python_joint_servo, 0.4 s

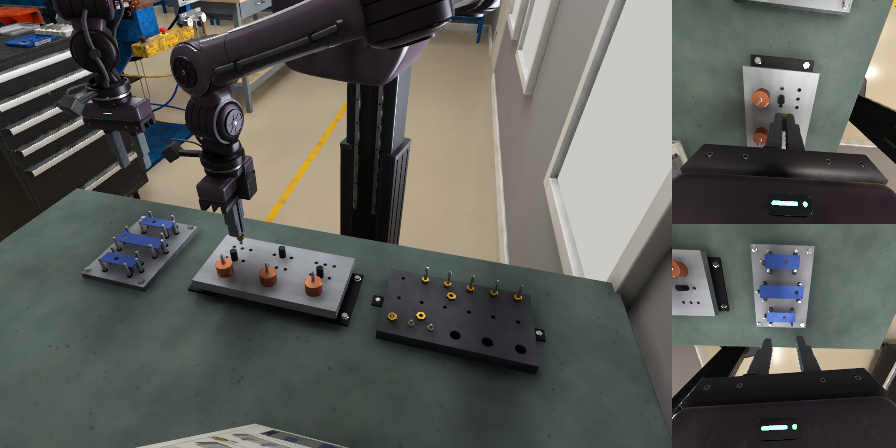R joints 119 62 -129 120 -73 5 124, 403 -284 183, 0 0 -100, 34 -94 0, 34. L joints 94 4 -111 93 -69 3 103, 407 -42 114, 0 0 -100, -97 -23 0, 5. Torso joints 835. Base. Camera 824 395 571, -69 -38 -61, -49 87 0
right.servo_j([2.085, 1.081, -2.250, 2.095, -1.267, 0.092, 2.172])
right.gripper.move(0.034)
left.servo_j([1.646, 0.063, -1.942, 1.630, -1.201, 0.050, 1.799])
left.gripper.move(0.005)
torso.move(0.835)
base.move(0.000, 0.000, 0.000)

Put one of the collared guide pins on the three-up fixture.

right.servo_j([2.089, 1.081, -2.247, 2.097, -1.272, 0.097, 2.175])
left.servo_j([1.622, -0.033, -1.957, 1.497, -1.185, 0.072, 1.770])
left.gripper.move(0.000)
torso.move(0.833)
